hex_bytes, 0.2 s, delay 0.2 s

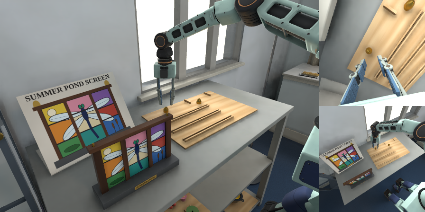R 20 418 876, 1 100 -1, 99 -1 -14, 40. Base. Camera 504, -1 46 89, 100 3 0

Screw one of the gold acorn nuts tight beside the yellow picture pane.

8097FF807800800800B5E800800800
